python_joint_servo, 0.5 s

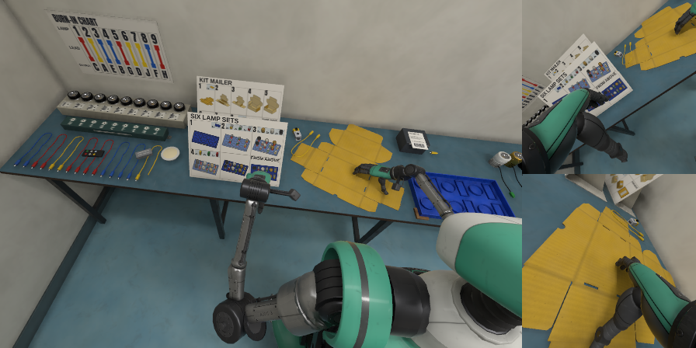R joints 48 13 -35 51 58 -57 -46, 610 -91 805, 0 1 -100, 58 82 1, 96, tips 15 -36 106, 21 129 107, 4 130 108, -13 131 104, -31 125 83. L joints -17 39 45 137 57 -95 5, 335 401 1039, 0 0 -100, -100 0 0, 96, tips 15 12 123, 21 -106 124, 4 -106 125, -13 -107 122, -28 -104 102. Torso joints 313. Base. Camera -78 386 1746, 58 4 -82, 13 -99 5
right.servo_j([0.833, 0.224, -0.619, 0.889, 1.021, -1.002, -0.796])
right.gripper.move(0.096)
right.move_thumb(0.015, -0.036, 0.106)
right.move_index(0.021, 0.129, 0.107)
right.move_middle(0.004, 0.130, 0.108)
right.move_ring(-0.013, 0.131, 0.104)
right.move_little(-0.031, 0.125, 0.083)
left.servo_j([-0.289, 0.682, 0.792, 2.399, 0.999, -1.650, 0.091])
left.gripper.move(0.096)
left.move_thumb(0.015, 0.012, 0.123)
left.move_index(0.021, -0.106, 0.124)
left.move_middle(0.004, -0.106, 0.125)
left.move_ring(-0.013, -0.107, 0.122)
left.move_little(-0.028, -0.104, 0.102)
torso.move(0.313)
base.move(0.000, 0.000, 0.000)

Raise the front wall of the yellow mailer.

right.servo_j([0.834, 0.215, -0.618, 0.864, 1.024, -0.989, -0.814])
right.move_thumb(0.014, -0.037, 0.107)
right.move_little(-0.031, 0.125, 0.084)
